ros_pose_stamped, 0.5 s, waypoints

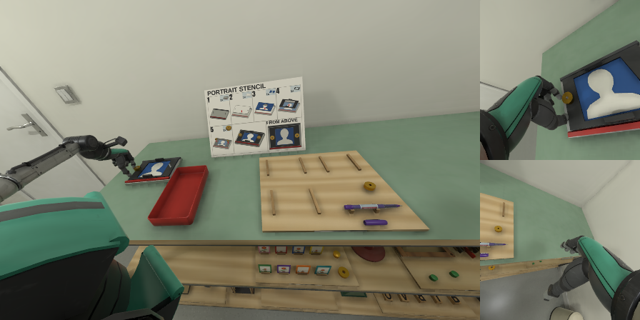R 532 -198 242, 0 0 -100, 100 0 0, 96, tips 15 -12 123, 21 106 124, 4 106 125, -13 107 122, -28 104 102. L 233 815 36, 0 0 -100, -62 -78 0, 20, tips 12 -23 124, 15 -72 125, 7 -44 74, -9 -40 66, -22 -39 60. Base. Head 41 26. Camera 166 61 409, 56 59 -58, 64 -76 -14
right_pose: {position: {x: 0.5316, y: -0.1985, z: 0.2419}, orientation: {x: -0.707, y: -0.707, z: 0.001, w: 0.001}}
right_gripper: {position: 0.0960}
right_thumb: {thumb_x: 0.0150, thumb_y: -0.0120, thumb_z: 0.1231}
right_index: {index_x: 0.0211, index_y: 0.1057, index_z: 0.1242}
right_middle: {middle_x: 0.0040, middle_y: 0.1062, middle_z: 0.1253}
right_ring: {ring_x: -0.0125, ring_y: 0.1067, ring_z: 0.1216}
right_little: {little_x: -0.0282, little_y: 0.1044, little_z: 0.1022}
left_pose: {position: {x: 0.2331, y: 0.8150, z: 0.0355}, orientation: {x: 0.945, y: -0.328, z: -0.001, w: 0.000}}
left_gripper: {position: 0.0202}
left_thumb: {thumb_x: 0.0122, thumb_y: -0.0227, thumb_z: 0.1243}
left_index: {index_x: 0.0154, index_y: -0.0722, index_z: 0.1253}
left_middle: {middle_x: 0.0067, middle_y: -0.0437, middle_z: 0.0737}
left_ring: {ring_x: -0.0095, ring_y: -0.0401, ring_z: 0.0657}
left_little: {little_x: -0.0215, little_y: -0.0386, little_z: 0.0597}
base: {forward: 0.0000, left: 0.0000, turn_left: 0.000}
head: {pan: 0.715, tilt: 0.460}

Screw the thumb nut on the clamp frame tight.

right_pose: {position: {x: 0.5320, y: -0.1988, z: 0.2416}, orientation: {x: -0.707, y: -0.707, z: 0.000, w: 0.001}}
right_thumb: {thumb_x: 0.0149, thumb_y: -0.0119, thumb_z: 0.1231}
left_pose: {position: {x: 0.2393, y: 0.8129, z: 0.0382}, orientation: {x: 0.979, y: -0.202, z: 0.000, w: 0.001}}
left_gripper: {position: 0.0211}
left_thumb: {thumb_x: 0.0157, thumb_y: -0.0217, thumb_z: 0.1247}
left_index: {index_x: 0.0148, index_y: -0.0729, index_z: 0.1251}
left_middle: {middle_x: 0.0066, middle_y: -0.0436, middle_z: 0.0738}
left_ring: {ring_x: -0.0096, ring_y: -0.0402, ring_z: 0.0657}
left_little: {little_x: -0.0212, little_y: -0.0388, little_z: 0.0589}
head: {pan: 0.713, tilt: 0.460}
